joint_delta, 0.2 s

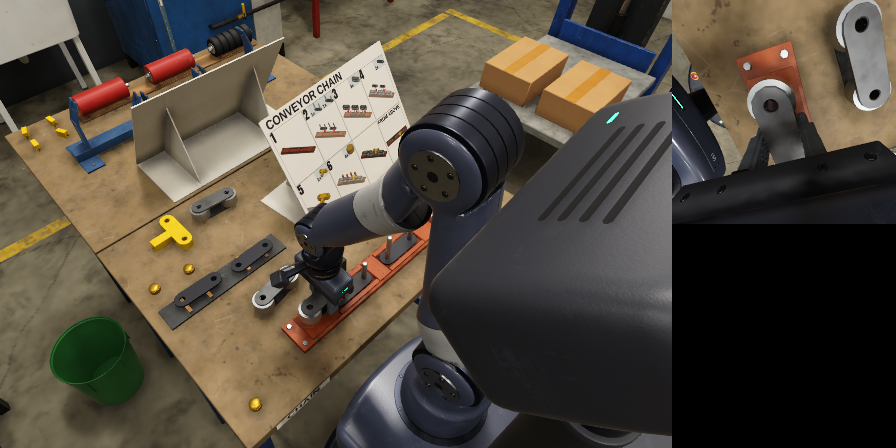R joints -5 18 122 0 40 -85, 335 23 55, 0 0 -100, 100 -1 0, 35. Torso joints 505. Base. Camera -18 335 858, 46 -45 -77, -70 -71 0

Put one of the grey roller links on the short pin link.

R499510503500486501465 B500500500
